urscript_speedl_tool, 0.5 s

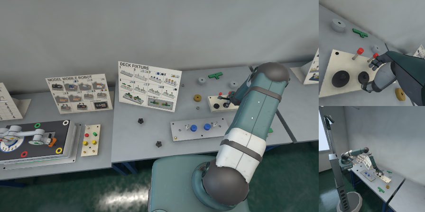R 477 877 575, 1 100 2, 51 -3 86, 51, tips 15 14 124, 24 80 125, 6 80 125. Base. Head 2 58. Camera 947, 0 85 53, 100 0 0

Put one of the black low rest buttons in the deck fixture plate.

speedl(in_tool([0.001, 0.000, 0.045, 0.00, 0.00, 0.00]), a=5)
rq_move(160)
set_thumb([0.000, 0.017, 0.000])
set_index([0.000, -0.018, 0.000])
set_middle([0.000, -0.018, 0.000])
set_base([0.000, 0.000, 0.000])
set_head([0.00, 0.00])
